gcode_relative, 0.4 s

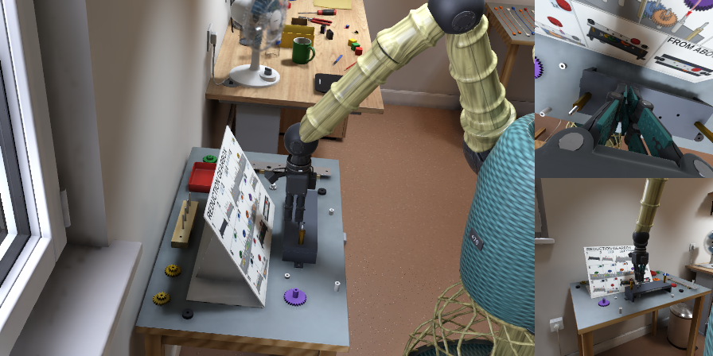R 600 -240 100, -1 0 -100, -27 -96 0, 5. Camera 1021 1069 1123, -21 -81 -55, -98 21 7

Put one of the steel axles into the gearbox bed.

G91 G1 X0.1 Y-0.2 Z-9.0 A0.0 B0.0 C0.0 S0.2
